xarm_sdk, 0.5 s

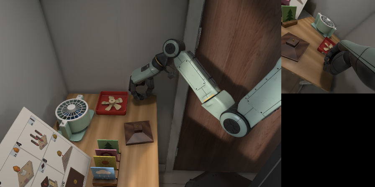R 491 -287 812, 0 -1 -100, 100 0 0, 14, tips 19 38 149, 30 73 150, 8 70 150, -13 50 74. Base. Camera 468 411 1426, 3 -76 -65, -100 -4 0
arm.set_servo_cartesian([491.1, -286.8, 812.2, 179.9, 0.3, 90.1])
arm.set_gripper_position(107)
arm.move_thumb(19.4, 38.0, 148.9)
arm.move_index(30.5, 72.9, 150.1)
arm.move_middle(7.6, 70.2, 149.6)
arm.move_ring(-13.3, 49.7, 73.7)
base.move(0.0, 0.0, 0.0)

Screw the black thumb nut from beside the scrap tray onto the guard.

arm.set_servo_cartesian([516.3, -283.1, 847.6, 180.0, 0.2, 90.2])
arm.set_gripper_position(3)
arm.move_thumb(19.7, 42.3, 148.0)
arm.move_index(30.0, 70.1, 149.3)
arm.move_middle(8.0, 69.1, 149.1)
arm.move_ring(-13.3, 49.7, 72.5)
